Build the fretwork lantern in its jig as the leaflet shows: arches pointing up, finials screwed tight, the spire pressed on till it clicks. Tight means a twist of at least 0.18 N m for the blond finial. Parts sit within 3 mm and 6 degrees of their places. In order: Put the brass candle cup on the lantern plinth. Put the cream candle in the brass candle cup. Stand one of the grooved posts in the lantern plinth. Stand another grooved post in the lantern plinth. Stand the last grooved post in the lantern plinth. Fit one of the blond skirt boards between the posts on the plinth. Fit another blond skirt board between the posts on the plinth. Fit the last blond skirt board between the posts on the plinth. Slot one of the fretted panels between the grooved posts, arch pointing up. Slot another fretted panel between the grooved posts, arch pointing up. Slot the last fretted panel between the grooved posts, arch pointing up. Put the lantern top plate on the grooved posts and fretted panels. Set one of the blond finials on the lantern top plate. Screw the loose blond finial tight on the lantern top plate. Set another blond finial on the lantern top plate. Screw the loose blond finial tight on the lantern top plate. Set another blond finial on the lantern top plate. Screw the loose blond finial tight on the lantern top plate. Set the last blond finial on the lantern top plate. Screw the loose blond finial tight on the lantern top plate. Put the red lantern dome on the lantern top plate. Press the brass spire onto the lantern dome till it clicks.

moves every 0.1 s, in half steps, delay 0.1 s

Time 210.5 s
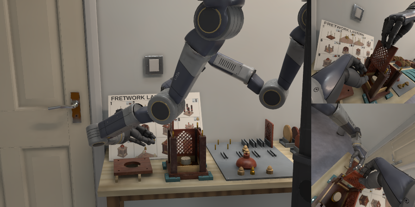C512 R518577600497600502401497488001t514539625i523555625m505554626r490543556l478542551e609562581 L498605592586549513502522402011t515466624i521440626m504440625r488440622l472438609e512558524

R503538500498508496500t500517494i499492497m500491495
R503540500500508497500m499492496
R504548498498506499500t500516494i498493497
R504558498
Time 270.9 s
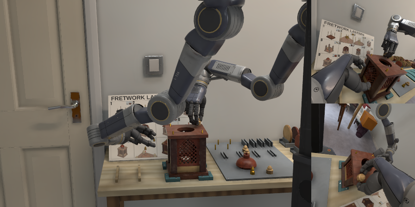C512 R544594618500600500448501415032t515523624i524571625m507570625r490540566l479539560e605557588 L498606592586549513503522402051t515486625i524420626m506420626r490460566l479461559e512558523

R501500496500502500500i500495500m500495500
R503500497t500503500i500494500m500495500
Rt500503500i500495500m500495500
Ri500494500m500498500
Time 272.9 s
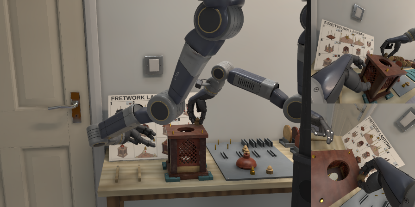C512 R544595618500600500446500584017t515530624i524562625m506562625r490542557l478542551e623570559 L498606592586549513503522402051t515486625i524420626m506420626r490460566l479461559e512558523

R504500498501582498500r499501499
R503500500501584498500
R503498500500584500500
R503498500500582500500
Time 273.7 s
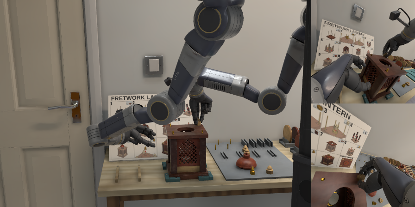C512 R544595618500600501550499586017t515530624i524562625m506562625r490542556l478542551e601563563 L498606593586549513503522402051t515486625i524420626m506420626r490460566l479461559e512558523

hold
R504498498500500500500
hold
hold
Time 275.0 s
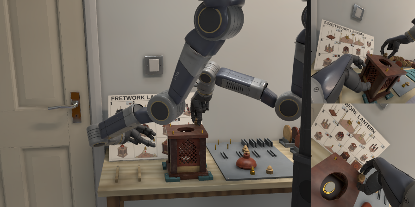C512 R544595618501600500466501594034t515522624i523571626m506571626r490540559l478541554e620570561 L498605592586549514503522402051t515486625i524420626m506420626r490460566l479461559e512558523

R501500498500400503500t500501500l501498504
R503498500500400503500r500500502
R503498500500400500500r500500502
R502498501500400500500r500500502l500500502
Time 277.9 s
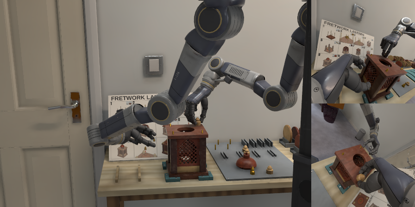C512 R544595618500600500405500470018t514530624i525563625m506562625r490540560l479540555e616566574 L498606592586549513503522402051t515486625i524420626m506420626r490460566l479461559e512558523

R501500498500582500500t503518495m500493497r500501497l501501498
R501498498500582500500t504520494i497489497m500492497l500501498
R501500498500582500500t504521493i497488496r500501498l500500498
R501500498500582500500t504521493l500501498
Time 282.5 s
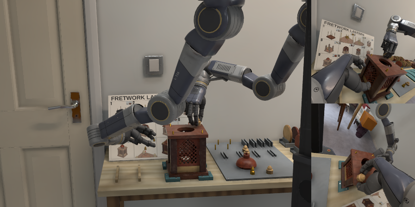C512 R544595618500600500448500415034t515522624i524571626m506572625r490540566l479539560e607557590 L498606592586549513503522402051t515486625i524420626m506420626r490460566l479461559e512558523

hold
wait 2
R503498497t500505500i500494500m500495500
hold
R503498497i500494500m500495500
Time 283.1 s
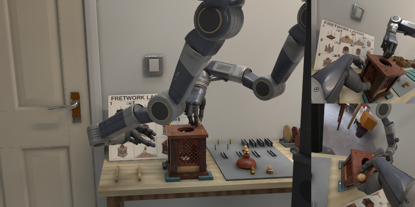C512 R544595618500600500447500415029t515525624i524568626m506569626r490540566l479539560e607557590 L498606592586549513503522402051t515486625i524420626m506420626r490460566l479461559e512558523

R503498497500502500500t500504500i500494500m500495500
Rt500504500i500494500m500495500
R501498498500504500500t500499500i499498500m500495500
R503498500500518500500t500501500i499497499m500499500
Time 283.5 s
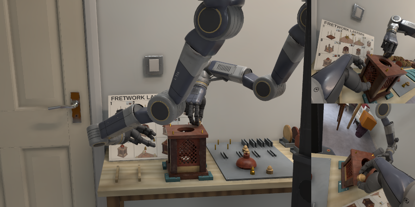C512 R544595618500600500447500416021t515527625i525563626m506563626r490540566l479539560e608557589 L498606592586549513503522402051t515486625i524420626m506420626r490460566l479461559e512558523

R503500500502538501500t501510498i499493498m500497498r500500499l500500499
R503500500502560501500t502519495i499490497m500494497r500500497l500500497
R504498498500574500500t503523493i498487496m500490496l501500497
R504498498500580500500r500500497
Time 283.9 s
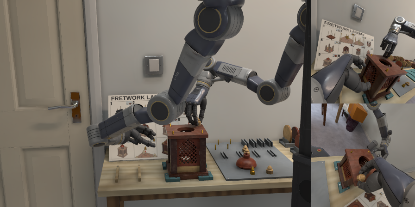C512 R544595618500600500421500438018t514529624i525562626m506562625r490540564l479539558e613563581 L498606592586549513503522402051t515486625i524420626m506420626r490460566l479461559e512558523

R501498498500582500500t505522493i497487496m500490496r500500497l501501497
R501498498500582500500
R503498497502582501500r500500497l500500498
R503498497502582501500r500501497l500500498
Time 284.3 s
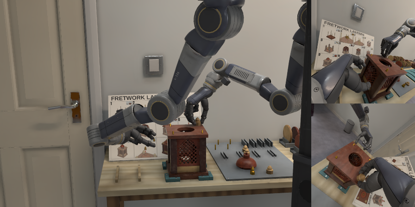C512 R544595618500600500400500495018t514529624i524562626m507562625r490540561l479540554e621569568 L498606592586549513503522402051t515486625i524420626m506420626r490460566l479461559e512558523

R503498497500582500500
R501500498500582500500
R501500498501582498500i498486495r500501498l500501499
R503498497501582498500
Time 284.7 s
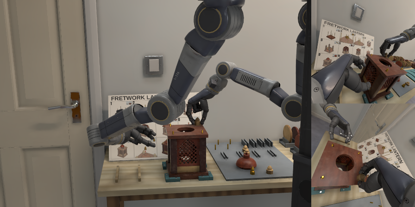C512 R544595618500600500416500554017t514529624i524562626m507562625r490541558l479540553e626570561 L498606592586549513503522402051t515486625i524420626m506420626r490460566l479461559e512558523

R501500498500582500500
R500500497500582500500t505522493r500501499l500501499
R500498497501582498500
R500498497501582498500
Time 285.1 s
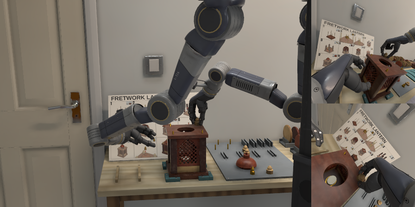C512 R544595618499600500463500593017t514529624i525561626m507562625r490542556l478541551e621570562 L498605592586549513503522402051t515486625i524420626m506420626r490460566l479461559e512558523

R500498497501582498500
R500498497498584499500
R500498497498580499500
R498498499500568497500
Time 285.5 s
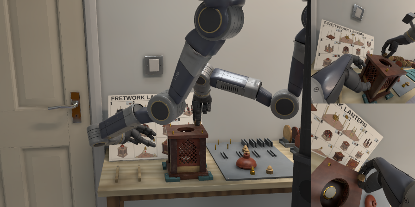C512 R544595618499600500524500597017t514529624i525561626m507562625r490542556l478542551e608566565 L498606592586549513503522402051t515486625i524420626m506420626r490460566l479461559e512558523

R501498498501552498500t506523492r499501499
R501498498500528500500
hold
hold
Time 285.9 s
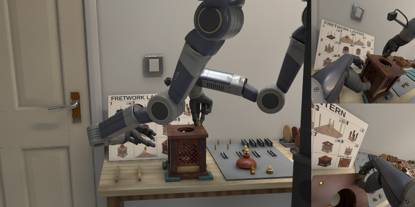C512 R544595618500600501553500585017t514529624i525561626m507562625r490543556l478542551e602563566 L498606592586549514503522402051t515486625i524420626m506420626r490460566l479461559e512558523

Rt505517495i497490497m499493497
R501500498498496499500t502506499i499496499m500498499
R501500498500478500500t500499500i500501500m500501500
R501498498500456500500t500498500i500502500m500502500
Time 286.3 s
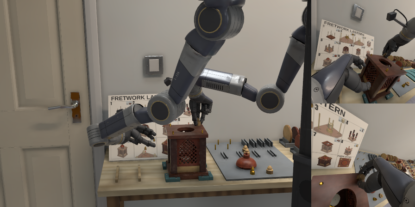C512 R544595618500600500550500587019t515528625i525563626m506562625r490543556l478542551e603564566 L498606592586549513503522402051t515486625i524420626m506420626r490460566l479461559e512558523

R501500498500428500500t500497500i500503500m500503500
R501500498500406500500t500496500i500503500m500504500
R504500498500398500500t500495500i500508499m500508500r500498504l501498502
R505498497500396500500i499506499r500499504l501497503
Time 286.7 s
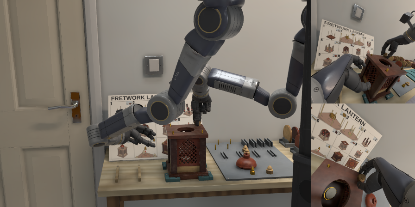C512 R544595617500600500494500600027t515525625i525566626m506567625r490543556l478542551e618569563 L498606592586549514503522402051t515486625i524420626m506420626r490460566l479461559e512558523

R504498498500398500500t500498500m500504500r500498507l500499504
R503500500499400502500i499501500m500500499l500499503
R502500501499402502500m500499500r500500504
R502500501499402502500r500500502l501500502e501498524
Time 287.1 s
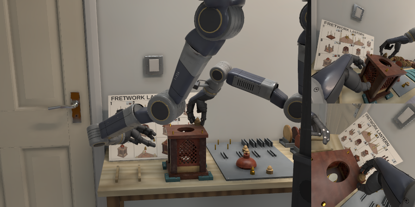C512 R544595617501600500427501568034t514522625i524572625m506572625r490540563l478539556e626570561 L498605592586549514503522402051t515486625i524420626m506420626r490460566l479461559e512558523

R502500501499398502500r500500502l501500502
R504500501500396500500r500500502
R503498500499396502500l500500502
R503498500499396502500r500500501
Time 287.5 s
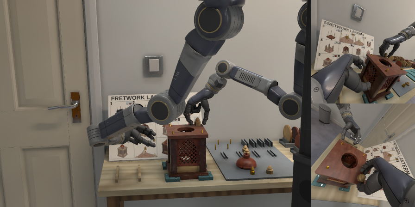C512 R544595617501600501400501499035t514522625i524572625m506571625r490541565l479539558e621568572 L498606593586549514503522402051t515486625i524420626m506420626r490460566l479461559e512558523

R503498500500394500500
R504498498498396499500
R504498498498414499500
R503498500498436499500
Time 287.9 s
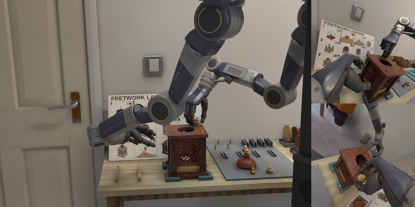C512 R544595618500600501429500429035t514522625i524572625m506571625r490540566l478539559e612560588 L498606593586549513503522402051t515486625i524420626m506420626r490460566l479461559e512558523

R504498498498462499500
hold
hold
hold
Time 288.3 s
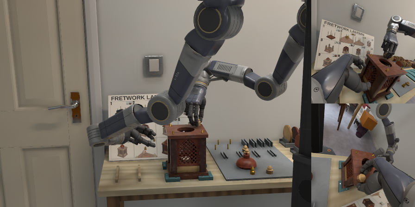C512 R544595618500600500448500415035t514522625i524572625m506571625r490540566l478539559e610557591 L498606592586549513503522402051t515486625i524420626m506420626r490460566l479461559e512558523

Rt501503500i500497500m500497500
R500500500t501506500i500495500m500495500
Ri500495500m500495500
Rt500505500i500494500m500495500
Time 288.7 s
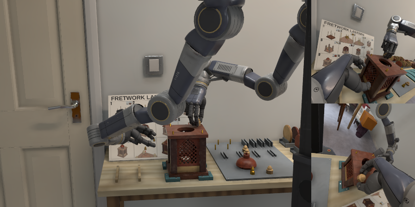C512 R544595618501600500447500415027t515526625i524568626m506568625r490540566l478539559e609557592 L498606592586549513503522402051t515486625i524420626m506420626r490460566l479461559e512558523

Rt500502500i500495500m500495500
R504498498502504501500t500500499i500494500m500495500
R504498498502520501500i500496500m500499500
R503498500500538500500t500510498i499496499m500496498r500500499
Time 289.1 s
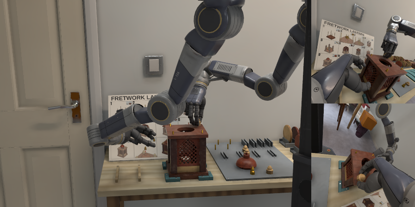C512 R544595618500600501445500417021t515526624i524563626m506563626r490540566l478539559e611558590 L498606592586549513503522402051t515486625i524420626m506420626r490460566l479461559e512558523

R503498500500560500500t501518495i498494497m499493496r500500497l501501498
R502498501499576502500t502520495i498493497m499491496
R502498501500580503500t502515496i499494498m500492497r500500497l501501497
R500498500502580501500i499493498m500492497r500500497
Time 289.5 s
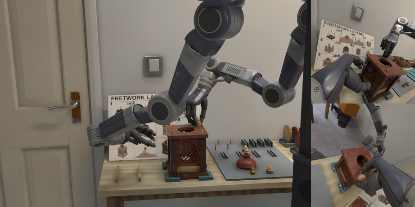C512 R545595618500600500413500451018t515530624i524562625m506564625r490541564l479540557e617565579 L498605592586549513503522402051t515486625i524420626m506420626r490460566l479461559e512558523

R500498500500582500500l500500498
R501500498500582500500t500513496r500500497l500500498
R501500498500582500500t500515496m499491496l500500498
R501498498500582500500t500513497r500501497l500501498
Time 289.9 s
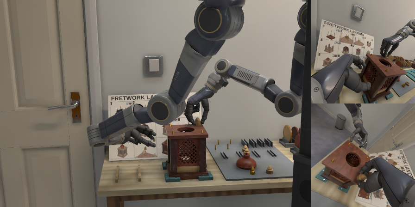C512 R544595617500600500401500511018t515530624i524562625m506564626r490540560l479540554e624570567 L498605592586549514503522402051t515486625i524420626m506420626r490460566l479461559e512558523

R503498500500582500500t501516495i498492497r500501497l500501498
R503500500500582500500t502518494i498491497m500490496l500501498
R504500501500582500500t502520493m500489495r500501498
R504498501500584500500i499490497
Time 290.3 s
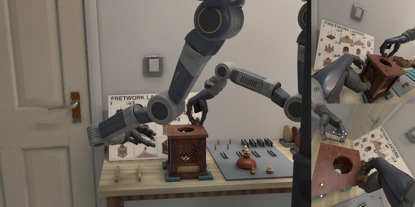C512 R544595617500600500425500566017t515530624i523562625m506564625r490541557l478541552e627570562 L498606592586549514503522402051t515486625i524420626m506420626r490460566l479461559e512558523

R504498501501584498500r500501499
R503500500501582498500t501519494r500501499
R504498501500582500500
R504498501500584500500
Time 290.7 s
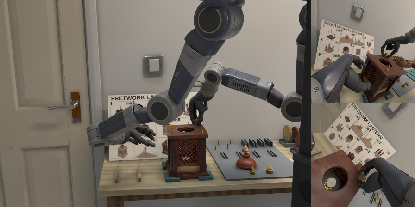C512 R544595617500600500477500597017t515530624i524562625m506563625r490543556l478541551e619569565 L498606592586549513503522402051t515486625i524420626m506420626r490460566l479461559e512558523

R504500501500584500500
R504498501500580500500t501518495i498492497m500490496
R506498500500568500500t502520494i498491497m500489496
R504498498500550500500t501517494i498493497m500490496
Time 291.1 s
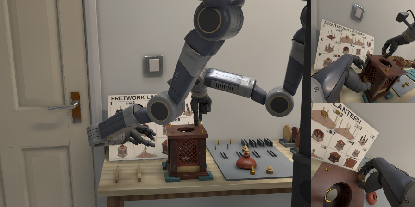C512 R544595618500600500537500593017t515530624i524561625m506563625r490543556l478541551e605564568 L498606592586549514503522402051t515486625i524420626m506420626r490460566l479461559e512558523

R504498498500528500500t501514496i498494498m499492497
hold
Rt501515496
Rt501517495i499492498m500490496
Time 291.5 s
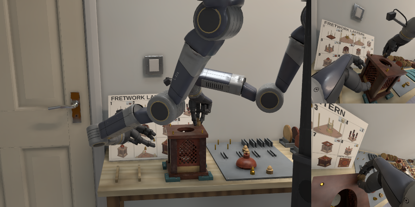C512 R544595618500600500553500585018t515529624i524562625m506563625r490543556l478541551e602563568 L498606593586549513503522402051t515486625i524420626m506420626r490460566l479461559e512558523

Rt501514496i499493498m500492497
Rt500505499i500498499m500497499
R504500498500494500500t500499500i500501500m500501500
R504500498500476500500t500498500i500502500m500502500
R504500498500454500500t500497500i499503500m500503500
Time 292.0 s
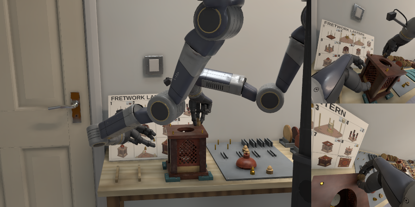C512 R544595618500600500547500588021t516528624i524564625m506565626r490543556l478541551e604564568 L498606592586549513503522402051t515486625i524420626m506420626r490460566l479461559e512558523

R503500500500428500500t499496500i499504500m500504500
R503500500500406500500t499494500i500507500m500506500r500500503l500499501
R503500500500398500500t499496500i500505500r500499504l501498505
R503498497499396502500r500498507l500499504
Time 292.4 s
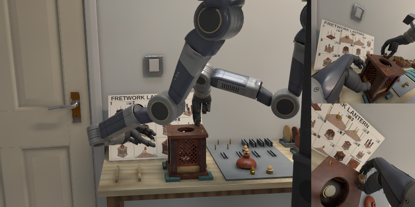C512 R544596618501600500485500599033t515522624i524570625m506571626r490542558l478540553e619569565 L498605592586549513503522402051t515486625i524420626m506420626r490460566l479461559e512558523

R501498498500398503500i500501500r500499504l500499503
R500498500500400503500r500501503l500500502
R502498501500400503500t500501500r500500502
R503498500500400503500l501500502
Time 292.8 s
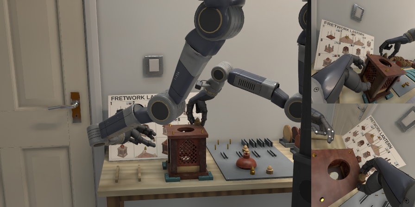C512 R544596617501600500421501561034t515522624i524571625m506571626r490542563l478540557e627570563 L498605592586549514503522402051t515486625i524420626m506420626r490460566l479461559e512558523

R503498500499398502500r500500502
R502498501500396500500r500500502l500500502e475486560
R502498501499396502500r500499501
R502498501499396502500r500499501
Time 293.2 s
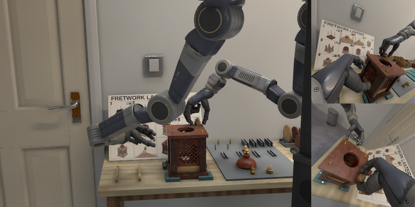C512 R544596618501600501401501489034t515523624i524571625m506571626r490541566l478540559e622568573 L498606592586549514503522402051t515486625i524420626m506420626r490460566l479461559e512558523

R501498498499394502500
R503498500500396500500
R503496500498414499500
R503496497497436500500
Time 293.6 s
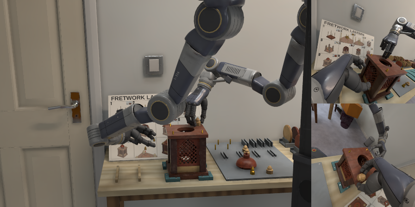C512 R544596618500600501434501425034t515523624i524571625m506571626r490540566l478540559e613559590 L498606593586549513503522402051t515486625i524420626m506420626r490460566l479461559e512558523

R503498497499464502500
R503498497500486500500
hold
hold
